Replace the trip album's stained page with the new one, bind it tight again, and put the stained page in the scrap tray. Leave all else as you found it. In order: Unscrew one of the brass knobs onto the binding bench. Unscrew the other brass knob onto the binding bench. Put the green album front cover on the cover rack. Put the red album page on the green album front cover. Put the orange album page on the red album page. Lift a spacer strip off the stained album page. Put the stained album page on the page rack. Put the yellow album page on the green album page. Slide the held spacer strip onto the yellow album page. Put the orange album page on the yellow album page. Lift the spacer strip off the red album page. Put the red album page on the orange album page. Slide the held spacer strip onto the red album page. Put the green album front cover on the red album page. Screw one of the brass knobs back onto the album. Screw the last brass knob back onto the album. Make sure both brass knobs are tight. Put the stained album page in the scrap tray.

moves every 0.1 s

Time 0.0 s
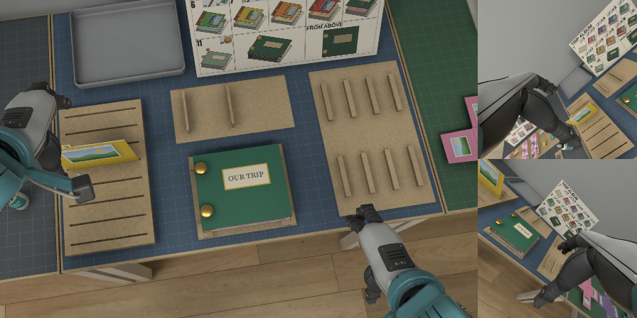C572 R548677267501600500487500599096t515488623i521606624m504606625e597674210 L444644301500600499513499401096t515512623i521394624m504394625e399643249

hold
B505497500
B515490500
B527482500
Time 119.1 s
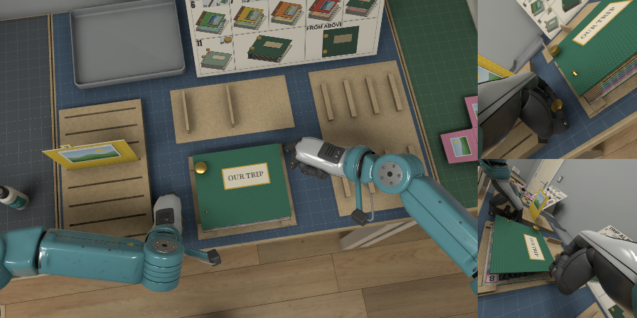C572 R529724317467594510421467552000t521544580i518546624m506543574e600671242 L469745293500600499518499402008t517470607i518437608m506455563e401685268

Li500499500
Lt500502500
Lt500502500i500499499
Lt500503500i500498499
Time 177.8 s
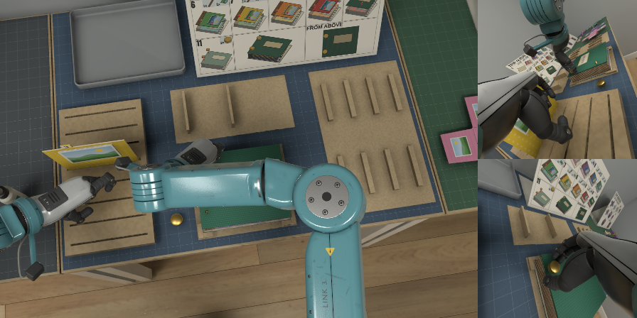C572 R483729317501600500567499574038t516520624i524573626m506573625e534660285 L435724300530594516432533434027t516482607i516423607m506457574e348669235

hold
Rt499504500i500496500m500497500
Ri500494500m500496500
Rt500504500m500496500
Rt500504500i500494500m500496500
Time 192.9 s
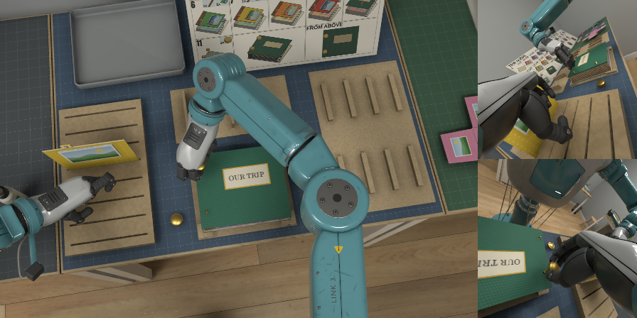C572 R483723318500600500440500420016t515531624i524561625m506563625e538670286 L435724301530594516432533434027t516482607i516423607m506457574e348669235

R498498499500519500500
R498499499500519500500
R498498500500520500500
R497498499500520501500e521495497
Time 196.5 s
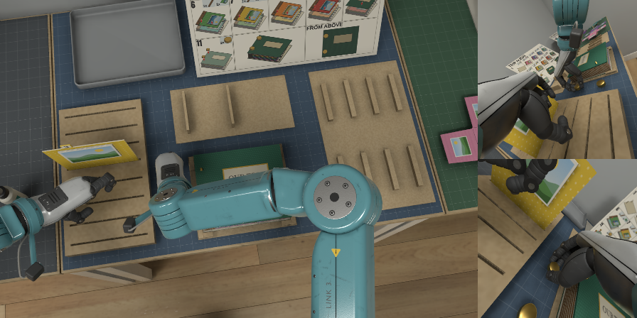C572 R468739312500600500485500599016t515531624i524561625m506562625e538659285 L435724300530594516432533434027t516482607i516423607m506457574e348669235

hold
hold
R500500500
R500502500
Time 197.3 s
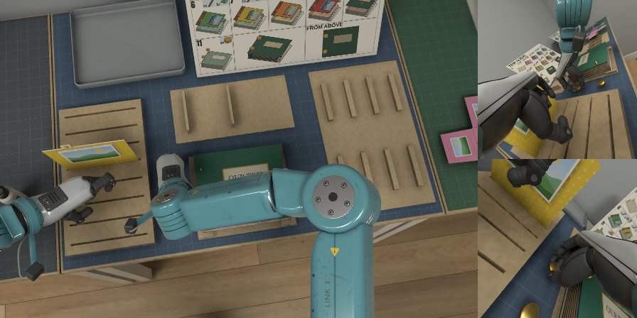C572 R468741312500600500485500599016t515531624i524561625m506562625e538660285 L435724300530594516432533434027t516482607i516423607m506457574e348669235

R500500500
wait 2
Rt500507498i499497499m500496498
Rt499500500i500499500m500499500
Rt500499500i500501500m500501500
Rt500499500i500502500m500502500
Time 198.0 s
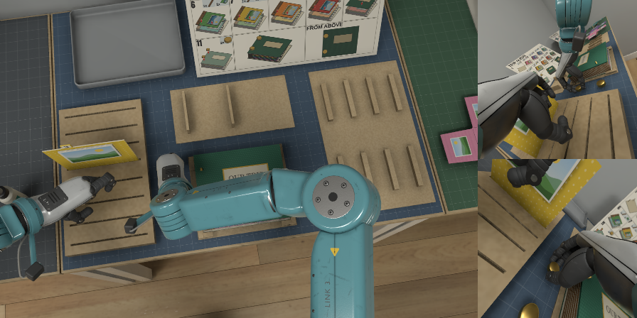C572 R468741313500600500485500599018t515529624i524562625m506563625e538660285 L435724300530594516432533434027t516482607i516423607m506457574e348669235

Rt500499500i500503500m500502500
Rt500498500i500503500m500503500
Rt500491500i500509500m500508500
Rt500486500i500514500m500513500
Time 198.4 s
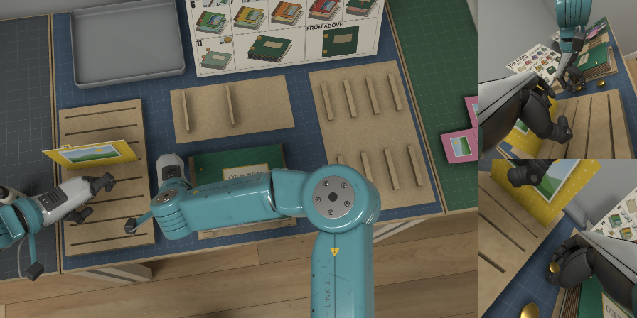C572 R468741312500600500485500599026t515526624i524566625m506568625e538660285 L435724300530594516432533434027t516482607i516423607m506457574e348669235

Rt500487500i500514500m500513500
hold
hold
hold
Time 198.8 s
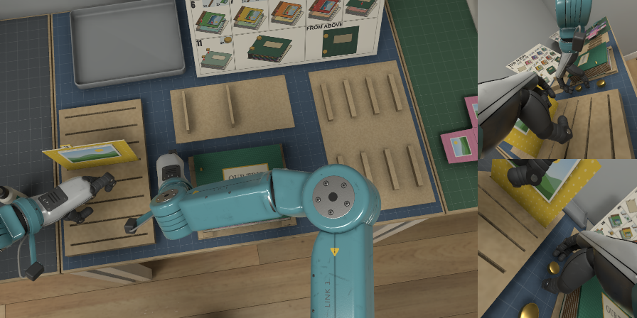C572 R468741312500600500485500599052t515513624i524580625m506580625e538660285 L435724300530594516432533434027t516482607i516423607m506457574e348669235

Ri500500501
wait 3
R500498500
R500494500e499493500
R500488500
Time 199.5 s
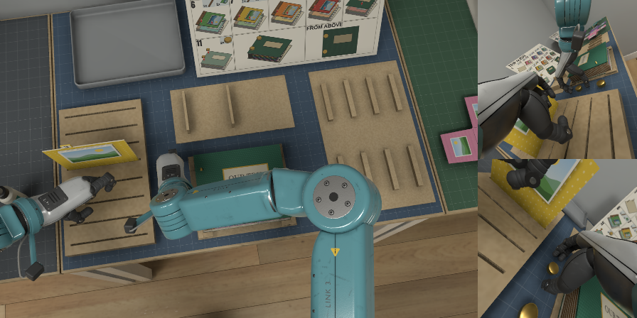C572 R468740312500600500485500599052t515513624i524580626m506580625e538659285 L435724300530594516432533434027t516482607i516423607m506457574e348669235

R500482500
R502477500500501500500
R505477498
R509478497
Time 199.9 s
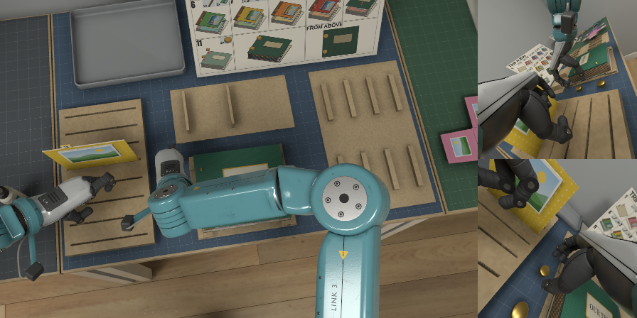C572 R469731312500600501486500599052t515513624i524580626m506580625e540653284 L435723300530594516432533434027t516482607i516423607m506457574e348669235

R515481496e516484494
R520484495
R523488495
R525492496
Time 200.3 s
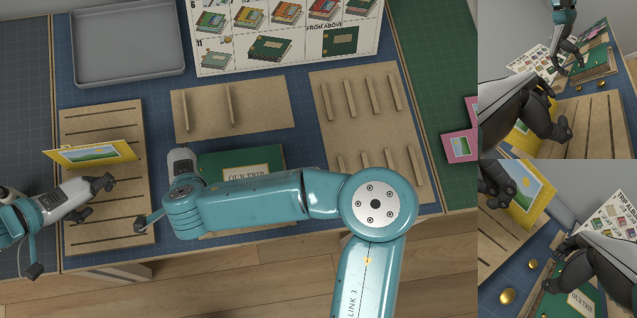C572 R477724310500600501486499599052t515513624i524580626m506580625e549648281 L435724300530594516432533434027t516482607i516423607m506457574e348670235

R526497496
R526500497
R525501498e522498491
R525502500
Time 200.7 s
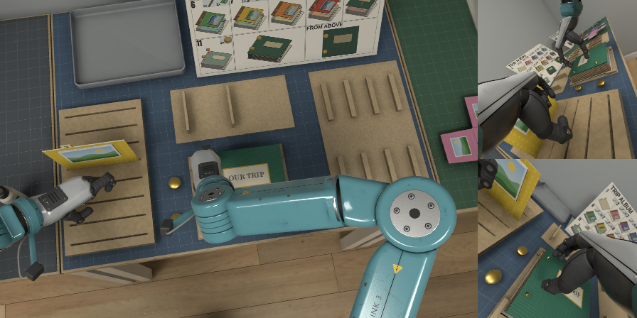C572 R488723309500600500486500599052t515513624i524580626m506580625e559648277 L435724301530594516432533434027t516482607i516423607m506457574e348670235

R526502500
R526503500
R524503500
R519503500
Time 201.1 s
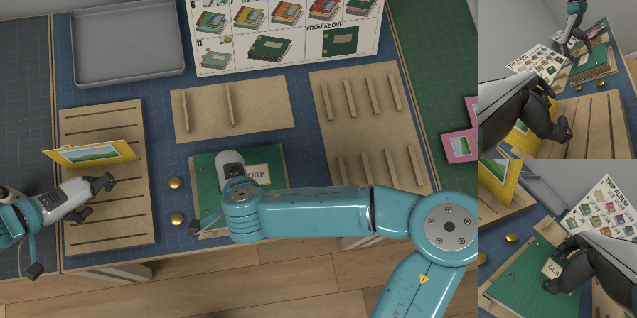C572 R499725309500600500486500599052t515513624i524580626m506580625e570649273 L435724300530594516432533434027t516482607i516423607m506457574e348670235

R514502501
R509502501
R504501500
hold
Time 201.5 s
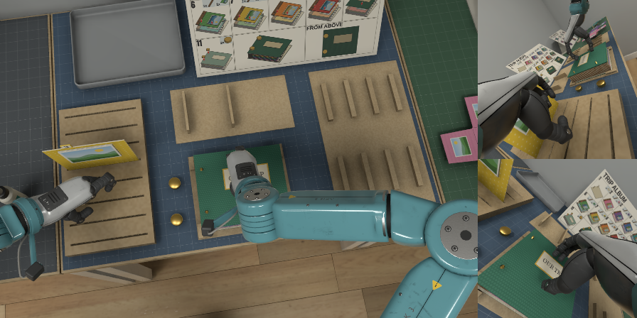C572 R503725309500600500486500599052t515513624i524580626m506580625e574651270 L435724300530594516432533434027t516482607i516423607m506457574e348670235

hold
Ri500501500
Rt500494501i500508499m500503500
Rt500478499i499525495m500517498
Rt499464492i498538488m499534492
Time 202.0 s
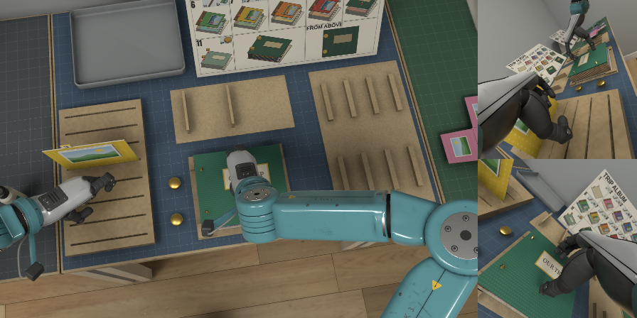C572 R503725309500600500486500599079t515500625i524596623m506591624e574650270 L435724300530594516432533434027t516482607i516423607m506457574e348669235

Rt500460483i497537484m498542485
Rt498471483i498526485m498530487
Rt499485489m498518490
Rt501492493
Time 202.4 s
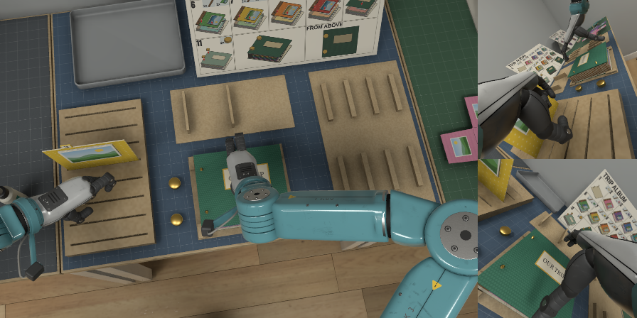C572 R503725309500600500486500599096t513465608i521629607m504628610e574650270 L435724300530594516432533434027t516482607i516423607m506457574e348669235

Rt502498497
Ri500501500m500501499
Rt501502502i500497504m500499501
Rt501508508i500490510m500493506
Rt502516513i500485513m500487511
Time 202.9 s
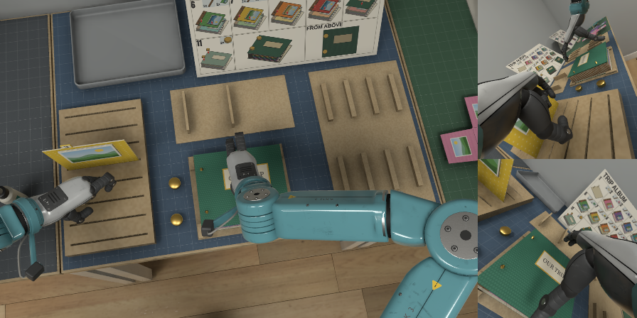C572 R503725309500600500486500599096t516466609i521627611m504628610e574650270 L435724300530594516432533434027t516482607i516423607m506457574e348669235

Rt500520513i500478514m500485512
Rt500516509i500484509m500482511
hold
Rt499504502
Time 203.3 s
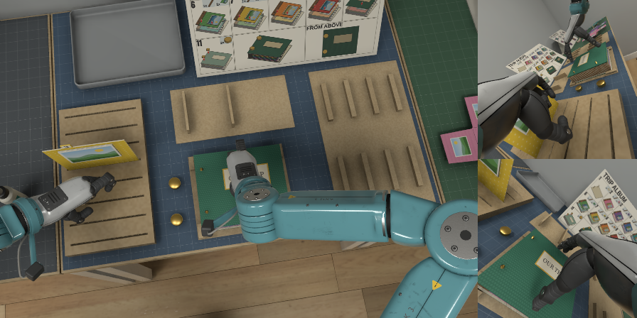C572 R503725309500600500486500599096t516486622i521607624m504608624e574650270 L435724300530594516432533434027t516482607i516423607m506457574e348669235

Rm500498501
Rt499503501i500497501m500496500
Rt500508501i500492501m500491500
Rt500513501i500489501m500487500
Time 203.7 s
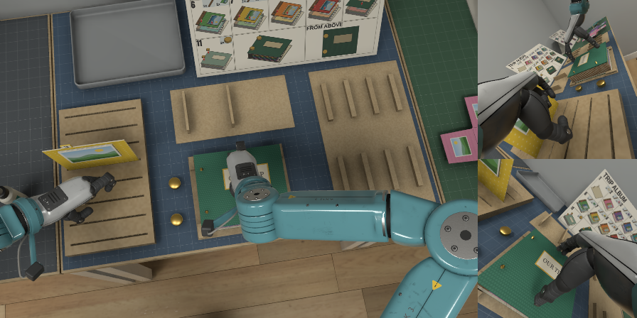C572 R503725309500600500486500599092t515493624i521599626m504600625e574650270 L435724300530594516432533434027t516482607i516423607m506457574e348669235

Rt500514501i500488500m500487500
Rt500512500i500489500m500487500
Rt500512500i500489500m500488500
Rt500512500i500488500m500488500
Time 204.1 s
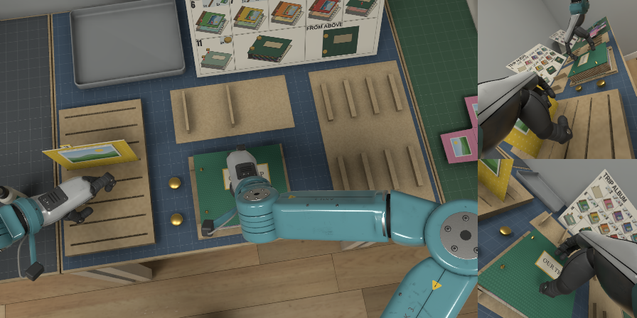C572 R503725309500600500486500599061t515509624i521585626m504584625e574650270 L435724300530594516432533434027t516482607i516423607m506457574e348669235

Rt500512500i500489500m500488500
Rt500511500i500488500m500488500
Rt500510500i500488500m500488500
Rt500509500i500487500m500488500
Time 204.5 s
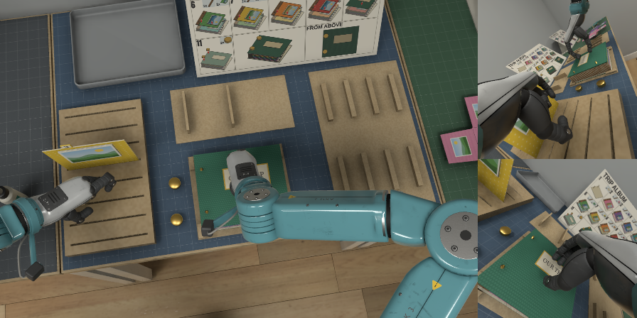C572 R503725309500600500486500599033t515522625i521570626m504569625e574650270 L435724300530594516432533434027t516482607i516423607m506457574e348669235

Rt500510500i500494500m500495500
Rt500509500i500494500m500495500
Rt500502499i500496499m500498500
Rt501508498i500490498m500494499
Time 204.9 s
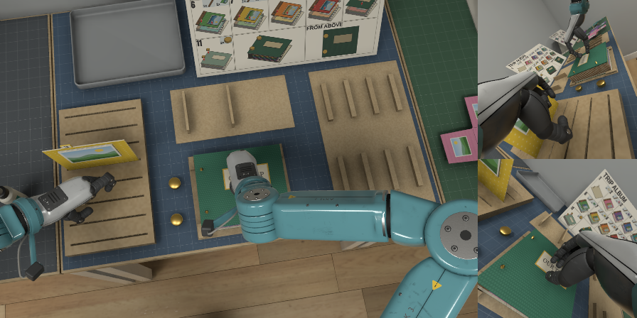C572 R503725309500600500486500599017t515530624i521562625m504563625e574650270 L435724300530594516432533434027t516482607i516423607m506457574e348669235

Rt500501500i500498500m500499500
Rt500509498i500495499m500498499
Rt499498501i500504501m500501501
Rt499499501
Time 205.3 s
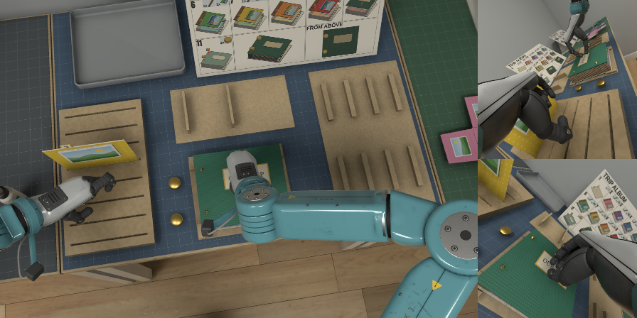C572 R503725309500600500486500599011t515534624i521559625m504561625e574650270 L435724300530594516432533434027t516482607i516423607m506457574e348669235

hold
Ri500501500
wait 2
R503498500499503501500e501496498
R507496501497505502500
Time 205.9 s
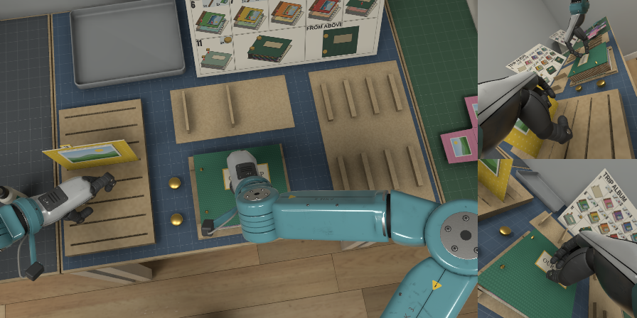C572 R503725309500600500487500599014t515532625i521561625m504562626e574650270 L435724301530594516432532434027t516482607i516423607m506457574e348669235

R511494501495507504500
R513494501494510506500
R515492501493512507500
R517492501491513507500
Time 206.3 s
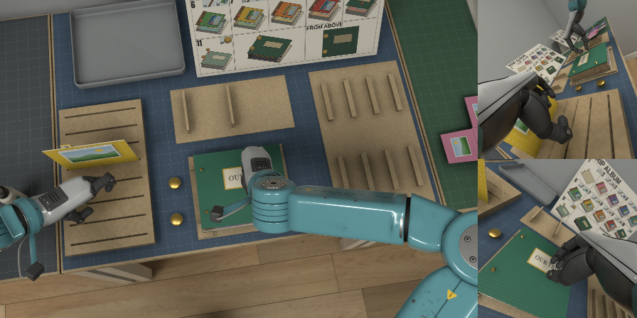C572 R508722309491599492501508600014t515532625i521561625m504561626e579650266 L435724301530594516432532434027t516482607i516423607m506457574e348669235

R517493500491513508500
R517494500491513508500
R516495500491513508500
R515496500491513507500
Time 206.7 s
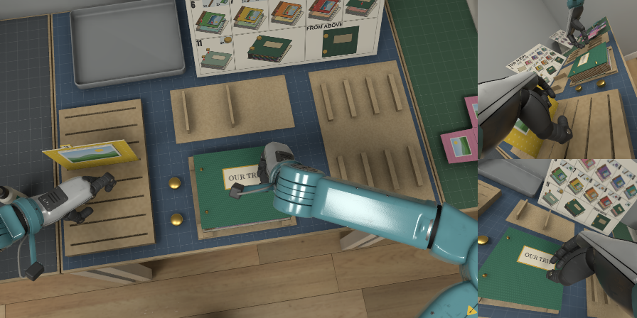C572 R515719308477596482518523596014t515532625i521561625m504561626e585652260 L435724300530594516432533434027t516482607i516423607m506457574e348669235

R515498500492513507500
R515499500492513507500
R515500499491513508500
R515501498491513508500
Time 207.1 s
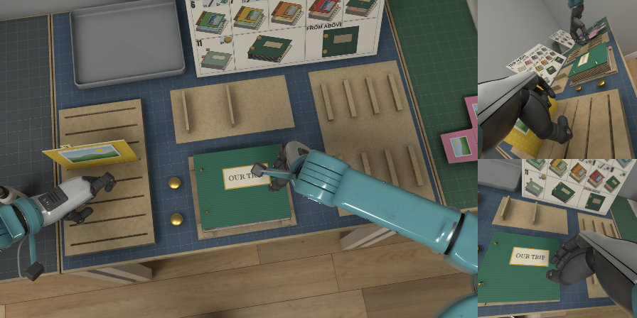C572 R520718308462589476532537587014t515532625i521561625m504561626e590654256 L435724300530594516432533434027t516482607i516423607m506457574e348669235

R516502497491514507500
R516503497491513507500
R516504497491513508500
R515504497491513508500
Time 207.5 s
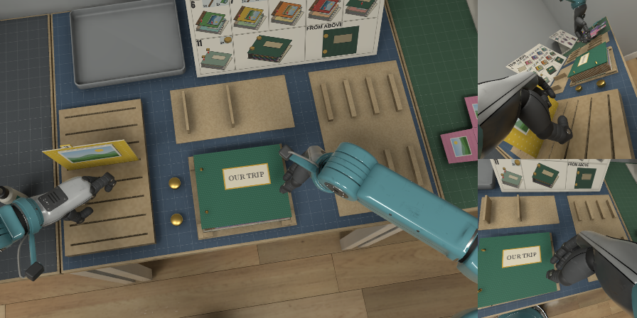C572 R526719306447581474543552574014t515532625i521561625m504561626e594658251 L435724300530594516432533434027t516482607i516423607m506457574e348669235

R515504497492513507500
R515505497492513507500
R514506497491513508500
R513506497491513508500
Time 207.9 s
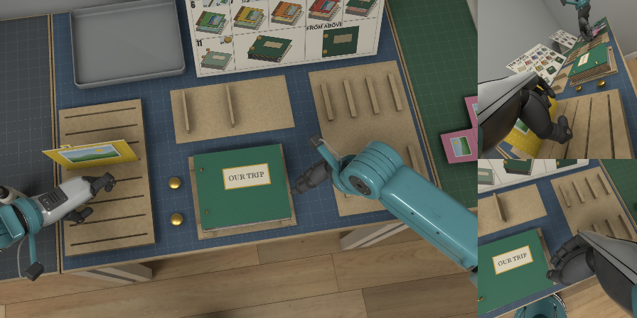C572 R532721305434571476549566557014t515532625i521561625m504561626e598661246 L435724300530594516432533434027t516482607i516423607m506457574e348669235

R511506497491513507500
R509507497491514507500
R506507497491513508500
R505507497492513508500
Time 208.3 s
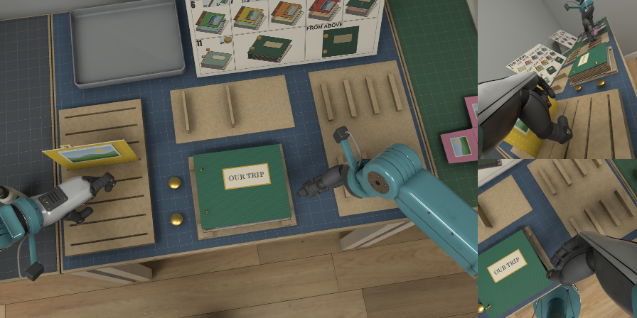C572 R536723304422559482550578537014t515532625i521561625m504561626e600664242 L435724300530594516432533434027t516482607i516423607m506457574e348669235

R503508497492513507500
R501510497491513507500
R499512498491513508500
R497513498492513508500
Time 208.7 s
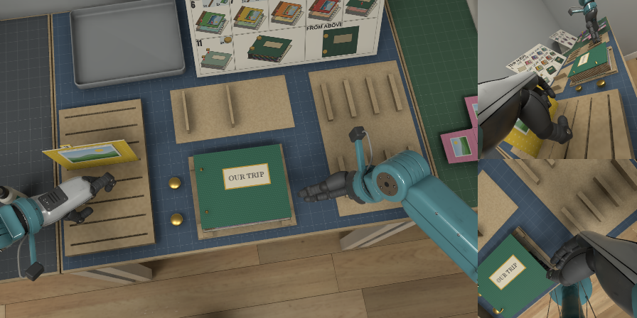C572 R536727303413548491546587518014t515532625i521561625m504561626e601666240 L435724300530594516432533434027t516482607i516423607m506457574e348669235

R496513497492512507500
R496512497493511506500
R497511498494509505500
R498508499496506503500
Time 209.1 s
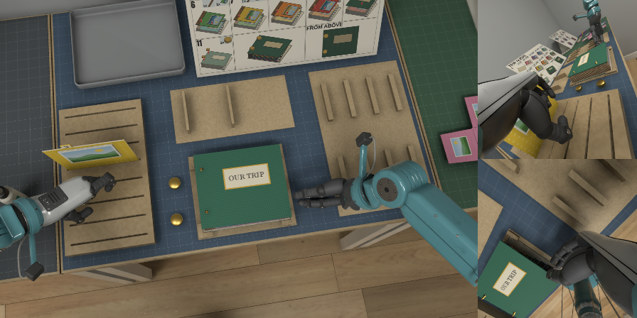C572 R534732303408539501539592501014t515532625i521561625m504561626e601668240 L435724300530594516432533434027t516482607i516423607m506457574e348669235

R498504499498503502500
hold
hold
hold
R499500500
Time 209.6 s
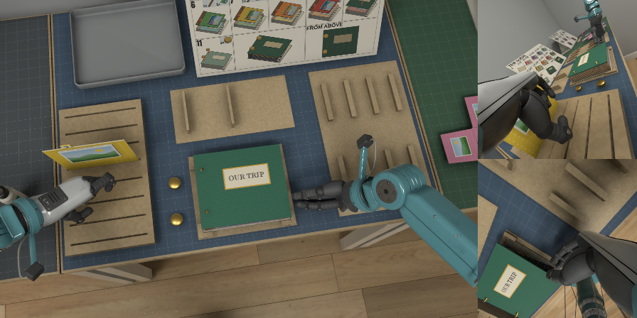C572 R533733303407538503538593499014t515532625i521561625m504561626e601668240 L435724300530594516432533434027t516482607i516423607m506457574e348669235

R497500500
R494500500
R492500500
R490500500
